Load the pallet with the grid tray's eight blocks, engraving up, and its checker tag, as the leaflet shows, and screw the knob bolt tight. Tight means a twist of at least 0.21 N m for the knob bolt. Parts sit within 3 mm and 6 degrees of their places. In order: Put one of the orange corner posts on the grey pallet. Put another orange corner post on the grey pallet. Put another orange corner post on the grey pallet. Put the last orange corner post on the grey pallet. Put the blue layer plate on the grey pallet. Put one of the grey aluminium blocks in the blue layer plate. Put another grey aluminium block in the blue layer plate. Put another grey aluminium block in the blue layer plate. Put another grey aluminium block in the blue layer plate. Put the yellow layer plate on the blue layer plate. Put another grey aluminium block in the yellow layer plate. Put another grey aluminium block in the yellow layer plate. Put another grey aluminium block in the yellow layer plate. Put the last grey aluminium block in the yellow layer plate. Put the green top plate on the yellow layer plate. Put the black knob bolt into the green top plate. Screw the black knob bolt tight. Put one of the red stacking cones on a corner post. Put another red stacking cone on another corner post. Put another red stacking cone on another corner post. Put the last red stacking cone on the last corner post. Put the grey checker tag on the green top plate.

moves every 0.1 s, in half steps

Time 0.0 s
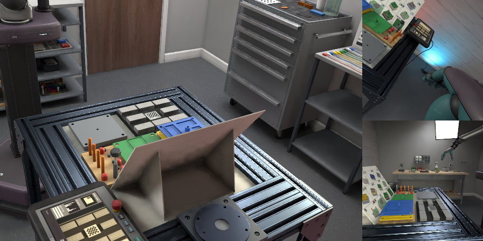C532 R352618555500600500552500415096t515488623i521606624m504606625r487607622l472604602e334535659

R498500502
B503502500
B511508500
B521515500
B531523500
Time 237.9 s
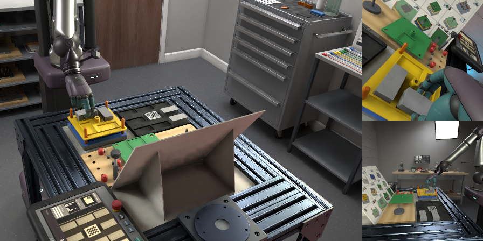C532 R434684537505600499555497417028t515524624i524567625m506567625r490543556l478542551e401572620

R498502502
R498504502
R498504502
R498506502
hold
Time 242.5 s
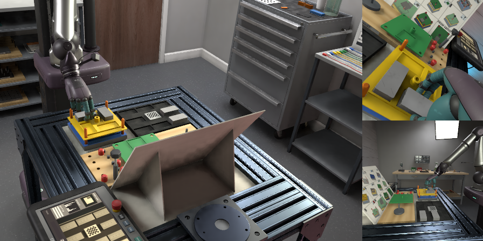C532 R433686536505600500555497416035t515520624i524570626m506570625r490543556l478542551e402572618

Rr500498506l501497503
Rt500497500i499505500m500505500r500498506l500499504
Rr500498504l501498504
Rt500502500r500500505l501499506
Rr500500504
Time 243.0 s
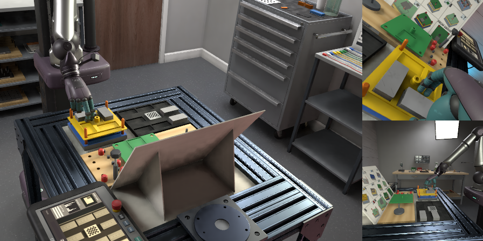C532 R433686536505600500555497416045t515516625i524576626m506577625r490540562l479539556e402572618

Rt500501500
hold
Rr500500501
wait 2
R500496500
R500494500
R498488500
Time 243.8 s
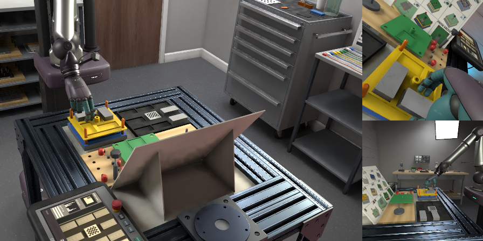C532 R433686536505600500555497416044t515517625i523576626m506577625r490540566l479539559e402572618

R498484502
R498474502
R500468502
R504462503
R511460506
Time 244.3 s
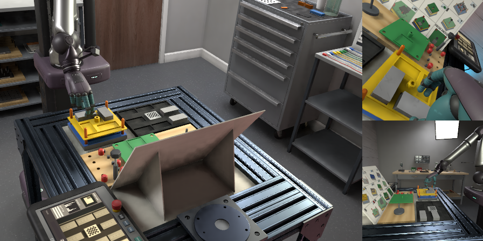C532 R434680536505600499555497416044t515517625i523576626m506577625r490540566l479539559e401571622

R526464516
R541472526
R558482533
R574492537500500502500
R583496538
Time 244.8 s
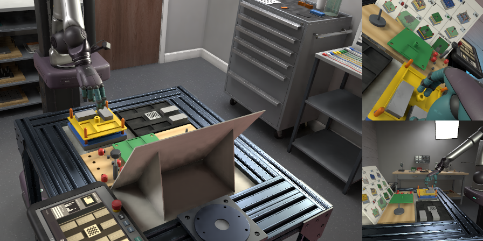C532 R444676542504600500555498416044t515517625i523576626m506577625r490540566l479539559e399571628

R589496541
R591496541
R591498543500502500500
R589500545e540504516
R586500547500502502500
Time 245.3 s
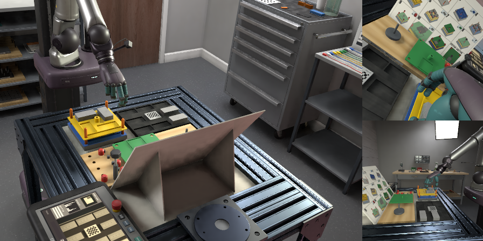C532 R462676550503600500554498416044t515517625i523576626m506577625r490540566l479539559e404571629

R584500546
R582498546
R583496544
R587496543500500500500
R589498545
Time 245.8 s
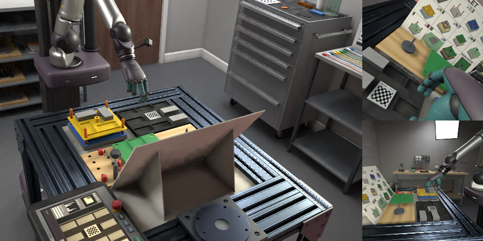C532 R480676559502600500554499416044t515517625i523576626m506577625r490540566l479539559e413572634

R590500547502500502500
R588500547
R587500545
R583502542500500500500
R577506539
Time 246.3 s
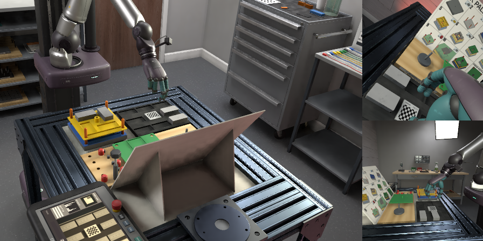C532 R497676567501600500554500416044t515517625i523576626m506577625r490540566l479539559e425576640

R564516533500500502500
R551526525
R536536519
R524544516
R519546511
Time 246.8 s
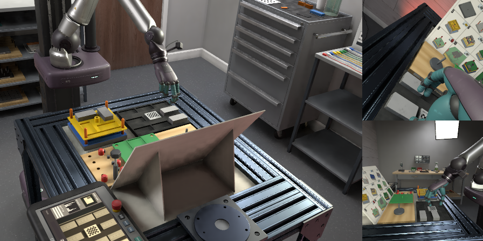C532 R507683572499600500554500416044t515517625i523576626m506577625r490540566l479539559e435581643

R515542508
R509532505
R505522505
hold
hold
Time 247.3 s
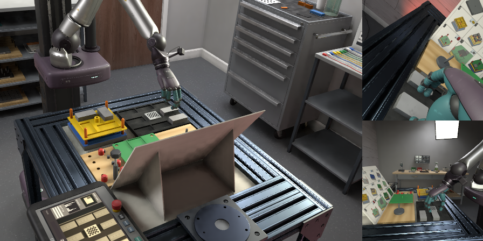C532 R509689573500600500554500416044t515517625i523576626m506577625r490540566l479539559e440584644

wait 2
R496500499
R496502499
R496508499
R496512499500502498500
R496516499
